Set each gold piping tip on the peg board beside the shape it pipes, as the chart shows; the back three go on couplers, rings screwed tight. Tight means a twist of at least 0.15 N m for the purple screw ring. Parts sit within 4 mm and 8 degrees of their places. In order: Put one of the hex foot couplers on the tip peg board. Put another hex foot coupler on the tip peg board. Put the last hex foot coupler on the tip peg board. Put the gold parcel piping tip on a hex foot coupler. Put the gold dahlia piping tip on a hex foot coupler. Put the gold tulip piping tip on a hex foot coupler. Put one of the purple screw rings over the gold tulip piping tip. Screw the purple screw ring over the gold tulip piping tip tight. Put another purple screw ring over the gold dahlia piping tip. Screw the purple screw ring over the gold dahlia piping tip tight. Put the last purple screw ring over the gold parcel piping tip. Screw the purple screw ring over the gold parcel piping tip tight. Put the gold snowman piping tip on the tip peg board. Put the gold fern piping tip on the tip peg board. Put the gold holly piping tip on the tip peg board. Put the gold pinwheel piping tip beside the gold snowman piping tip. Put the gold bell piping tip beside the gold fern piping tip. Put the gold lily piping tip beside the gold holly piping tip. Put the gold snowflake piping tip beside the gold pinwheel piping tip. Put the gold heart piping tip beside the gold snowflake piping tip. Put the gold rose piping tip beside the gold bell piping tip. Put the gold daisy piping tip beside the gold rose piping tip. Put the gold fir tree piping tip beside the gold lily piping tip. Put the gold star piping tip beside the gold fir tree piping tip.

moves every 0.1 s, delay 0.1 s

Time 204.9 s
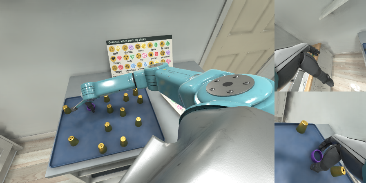C546 R433640359500600500442500582064t515507624i521586625m504586626e519575343 L373494259500600500579500438096t515512623i521394624m504394625e398502200 E448546

hold
Rt500506500i500495500m500495500
hold
Rt500506500i500495500m500495499
Rt500505500i500495500m500495499
Rt500504500i500495500m500495500
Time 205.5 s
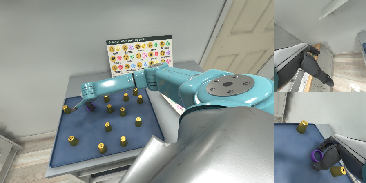C546 R433640359500600500442500582055t515512624i521582625m504582625e519575343 L373494259500600500579500438096t515512623i521394624m504394625e398502200 E448546

Rt500504500i500495500m500495500
Rt500504500i500495500m500496500
Rt500504500i500495500m500495500
Rt500504500i500495500m500495500
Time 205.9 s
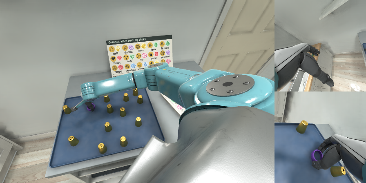C546 R433640359500600500442500582043t515517624i521575625m504576625e519575343 L373494259500600500579500438096t515512623i521394624m504394625e398502200 E448546

Rt500499500i501500500m500495500
Rt500501500i500499500m500501500
Rt500508499i500495499m500499499
Rt501516497i499490498m500497499
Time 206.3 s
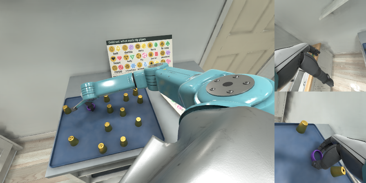C546 R433640359500600500442500582042t515516624i521574626m504573625e519575343 L373494259500600500579500438096t515512623i521394624m504394625e398502200 E448546

Rt501519496i500488497m500494498
hold
Rt501518496i500487497m500493498
R500495500
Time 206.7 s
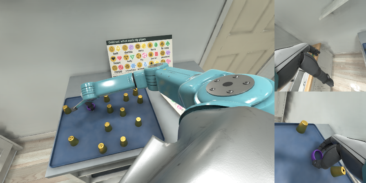C546 R433640359500600500442500582038t515519624i522572625m504573625e519575343 L373494259500600500579500438096t515512623i521394624m504394625e398502200 E448546

R500489499t502518497
R500482499e501489506
R500478500
R501474501
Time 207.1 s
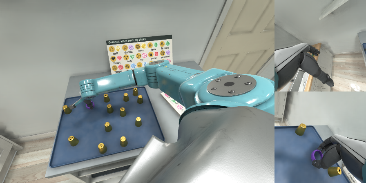C546 R433633359500600500442500582038t515519624i522572625m504572625e520571345 L373494259500600500579500438096t515512623i521394624m504394625e398502200 E448546

R504473501
R513478504
R524486509
R536492512
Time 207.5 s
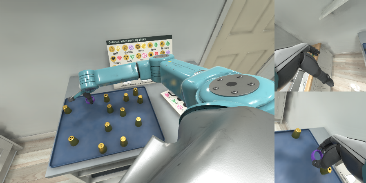C546 R437624360500600500442500582038t515519624i522572625m504572625e523568347 L373494259500600500579500438096t515512623i521394624m504394625e398502200 E448546

R544496513500501499500
R548498513
R549499513499501500500
R549498514499501500500
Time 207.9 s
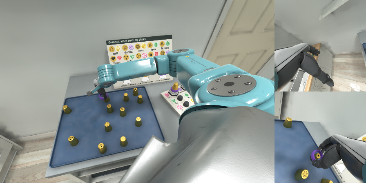C546 R458623366500600500443500582038t515519624i522572625m504572625e545562350 L373494259500600500579500438096t515512623i521394624m504394625e398502200 E448546

R548496514
R548495514500501500500
R549496514500502500500
R549496514
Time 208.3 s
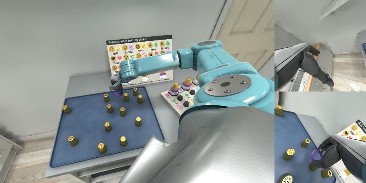C546 R479621372500600500445500583038t515519624i522572625m504572625e564554348 L373494259500600500579500438096t515512623i521394624m504394625e398502200 E448546

R549495515
R549495515500501499500
R549495515
R548495516499501500500
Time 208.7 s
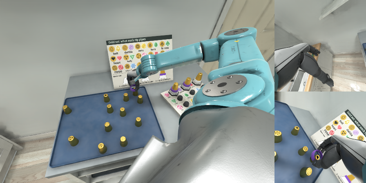C546 R497619377500600500446500584038t515519624i522572625m504572625e576545343 L373494259500600500579500438096t515512623i521394624m504394625e398502200 E448546

R549495517499502500500
R548495517e522478481
R548495516
R548494514500501500500
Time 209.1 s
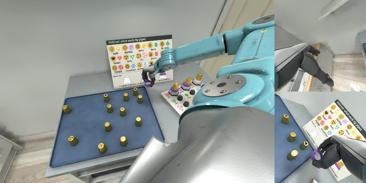C546 R518617384500600500447500585038t515519624i522572625m504572625e586533335 L373494259500600500579500438096t515512623i521394624m504394625e398502200 E448546

R549495513
R549496513500501500500
R547496514500501500500
R542496513e498480495
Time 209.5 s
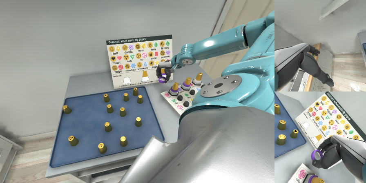C546 R539615390500600500448500585037t515519624i522572625m504572625e592524328 L373494259500600500579500438096t515512623i521394624m504394625e398502200 E448546

R538496513500501499500e501490495
R538495513500502499500
R542495513
R546495514500501500500
